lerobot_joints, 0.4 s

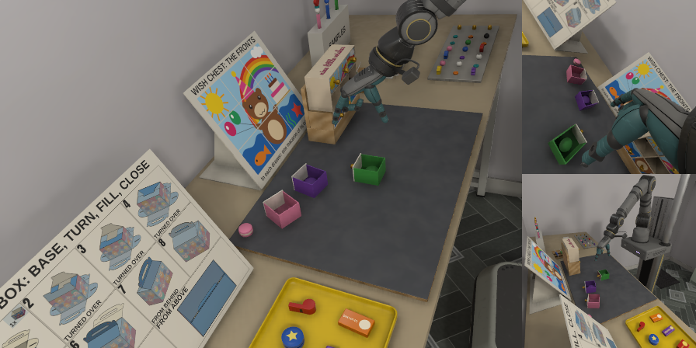R joints -37 20 -21 114 4 10 6, 508 150 160, 1 0 -100, 98 18 1, 61, tips 12 -11 103, 13 89 104, 5 36 62. Torso joints 574. Base. Camera 295 931 677, 41 -68 -61, -91 -38 -19
{"j1.pos": -37.4, "j2.pos": 19.5, "j3.pos": -20.5, "j4.pos": 114.4, "j5.pos": 4.3, "j6.pos": 10.3, "j7.pos": 6.2, "grip.pos": 76, "thumb_x.pos": 12.4, "thumb_y.pos": -10.9, "thumb_z.pos": 103.1, "index_x.pos": 12.9, "index_y.pos": 88.9, "index_z.pos": 103.6, "middle_x.pos": 5.0, "middle_y.pos": 36.3, "middle_z.pos": 62.4, "t1.pos": 573.8, "forward.pos": 0.0, "left.pos": 0.0, "turn_left.pos": 0.0}

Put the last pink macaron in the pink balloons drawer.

{"j1.pos": -37.2, "j2.pos": 19.6, "j3.pos": -20.5, "j4.pos": 114.3, "j5.pos": 4.3, "j6.pos": 10.4, "j7.pos": 6.1, "grip.pos": 76, "thumb_x.pos": 12.5, "thumb_y.pos": -11.0, "thumb_z.pos": 103.3, "index_x.pos": 12.4, "index_y.pos": 89.2, "index_z.pos": 103.5, "middle_x.pos": 5.0, "middle_y.pos": 36.3, "middle_z.pos": 62.3, "t1.pos": 573.8, "forward.pos": 60.5, "left.pos": 68.7, "turn_left.pos": 0.1}
